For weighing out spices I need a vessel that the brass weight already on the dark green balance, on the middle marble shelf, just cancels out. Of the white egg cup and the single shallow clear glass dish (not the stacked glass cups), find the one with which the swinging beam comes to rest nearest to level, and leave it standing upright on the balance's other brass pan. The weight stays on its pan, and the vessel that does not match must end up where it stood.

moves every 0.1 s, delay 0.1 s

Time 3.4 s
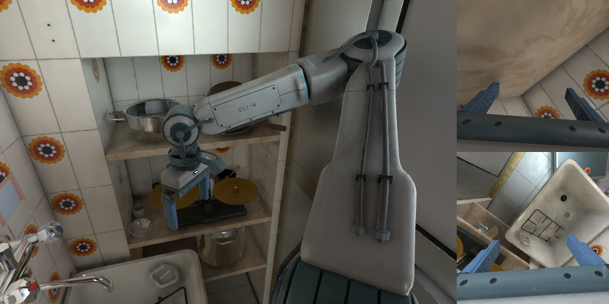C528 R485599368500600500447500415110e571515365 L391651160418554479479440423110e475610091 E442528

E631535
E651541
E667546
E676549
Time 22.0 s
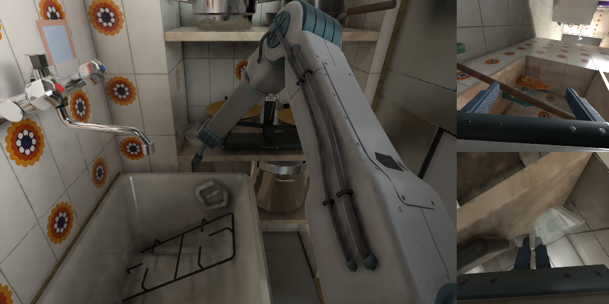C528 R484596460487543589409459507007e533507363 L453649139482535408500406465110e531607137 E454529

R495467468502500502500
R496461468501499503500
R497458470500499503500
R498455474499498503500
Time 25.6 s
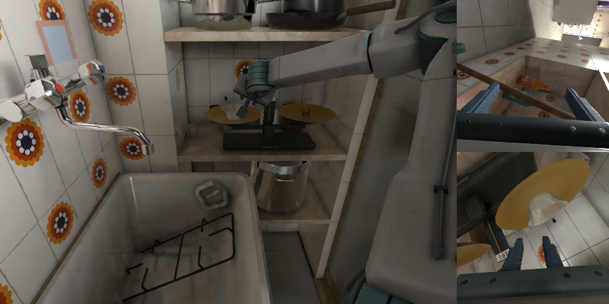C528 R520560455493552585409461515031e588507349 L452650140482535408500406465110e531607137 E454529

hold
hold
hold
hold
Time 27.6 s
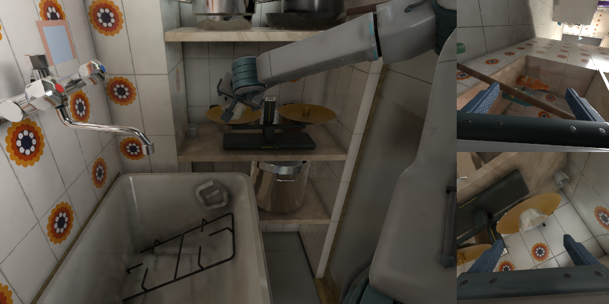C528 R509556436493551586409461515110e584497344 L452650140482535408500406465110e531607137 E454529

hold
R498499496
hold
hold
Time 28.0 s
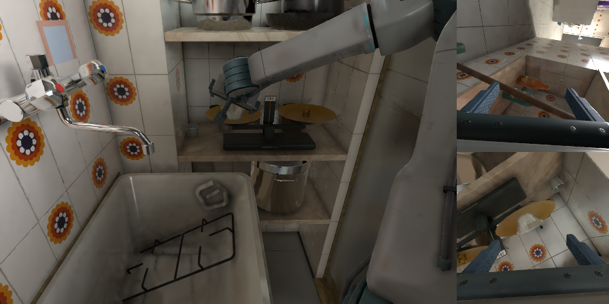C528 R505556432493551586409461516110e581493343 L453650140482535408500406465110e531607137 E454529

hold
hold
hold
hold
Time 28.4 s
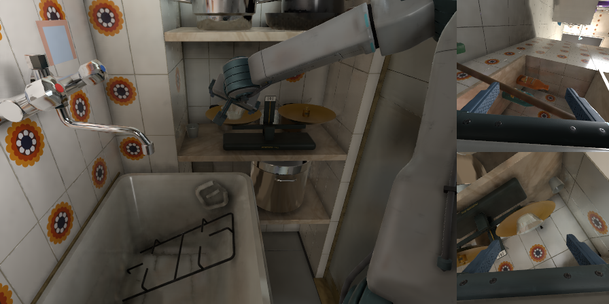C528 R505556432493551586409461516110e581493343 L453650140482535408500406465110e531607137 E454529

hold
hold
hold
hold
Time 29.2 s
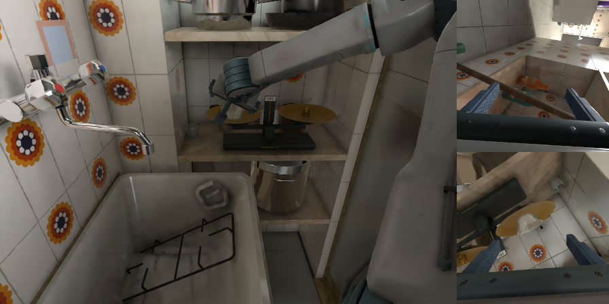C528 R505556432493551586409461515110e581493343 L453650140482535408500406465110e531607137 E454529

hold
hold
hold
hold
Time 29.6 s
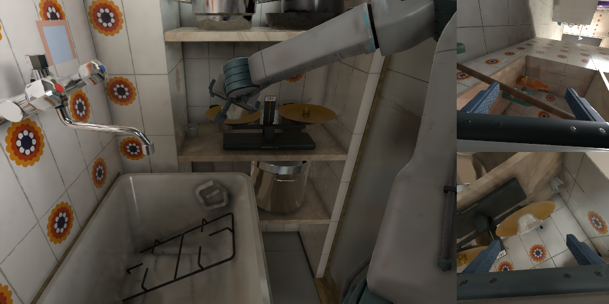C528 R505556432493551586409461515110e581493343 L453650140482535408500406465110e531607137 E454529

done
